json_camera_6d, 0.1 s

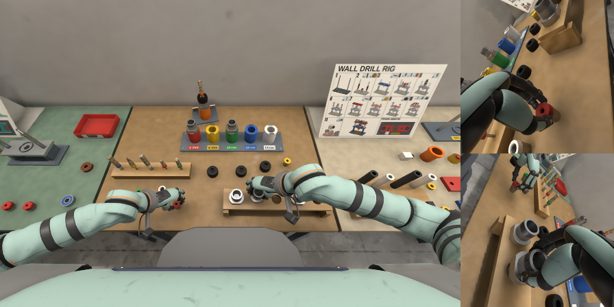R 88 128 583, 0 53 85, -86 -43 27, 27, tips 13 19 104, 20 59 105, 5 59 105. L -183 170 623, 0 53 85, -71 60 -37, 18, tips 13 -23 104, 21 -53 105, 5 -54 105. Base. Head 0 56. Camera 1473, 0 -53 -85
{"right": {"position": [0.088, 0.128, 0.583], "rotation": [-0.502, 0.733, -0.459, -0.865, -0.425, 0.267], "gripper": 0.027, "thumb": [0.013, 0.019, 0.104], "index": [0.020, 0.059, 0.105], "middle": [0.005, 0.059, 0.105]}, "left": {"position": [-0.183, 0.170, 0.623], "rotation": [0.708, 0.598, -0.376, -0.706, 0.602, -0.373], "gripper": 0.018, "thumb": [0.013, -0.023, 0.104], "index": [0.021, -0.053, 0.105], "middle": [0.005, -0.054, 0.105]}, "base": [0.000, 0.000, 0.000], "head": [0.000, 0.979]}

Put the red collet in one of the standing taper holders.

{"right": {"position": [0.088, 0.096, 0.543], "rotation": [-0.502, 0.733, -0.459, -0.865, -0.425, 0.266], "gripper": 0.012, "thumb": [0.015, 0.049, 0.093], "index": [0.019, 0.043, 0.101], "middle": [0.005, 0.045, 0.100]}, "left": {"position": [-0.180, 0.118, 0.601], "rotation": [0.714, 0.592, -0.373, -0.700, 0.607, -0.377], "gripper": 0.003, "thumb": [0.015, -0.039, 0.099], "index": [0.019, -0.045, 0.103], "middle": [0.005, -0.047, 0.102]}, "base": [0.000, 0.000, 0.000], "head": [-0.001, 0.979]}
